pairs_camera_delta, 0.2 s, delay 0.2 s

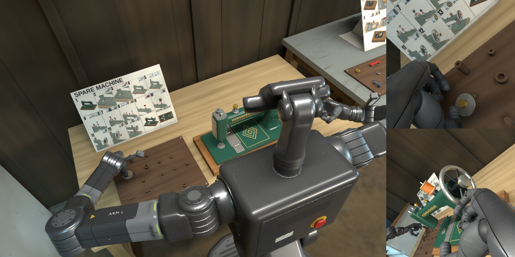R 488 -59 1124, -91 36 -22, -41 -66 63, 32, tips 15 15 109, 16 79 109, 7 43 74, -10 41 66, -22 40 59. L -291 174 1198, 8 66 75, 36 68 -64, 15, tips 17 -26 106, 17 -69 107, 6 -43 74, -10 -40 66, -21 -39 60. Base. Camera 1036, -8 -66 -75

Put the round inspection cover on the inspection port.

R: position x=+0 y=+0 z=+0 grip=+1 thumb thumb_x=+0 thumb_y=+0 thumb_z=+0 index index_x=+0 index_y=+0 index_z=+0 middle middle_x=+0 middle_y=+0 middle_z=+0 ring ring_x=+0 ring_y=+0 ring_z=+0 little little_x=+0 little_y=+0 little_z=-1 | L: position x=+2 y=+7 z=+7 rotation rx=+0.0 ry=+0.1 rz=-0.1 grip=-1 thumb thumb_x=+0 thumb_y=+0 thumb_z=+0 index index_x=+0 index_y=+0 index_z=+0 middle middle_x=+0 middle_y=+0 middle_z=+0 ring ring_x=+0 ring_y=+0 ring_z=-1 little little_x=+0 little_y=+0 little_z=-1 | base forward=+0 left=+0 turn_left=+0.0
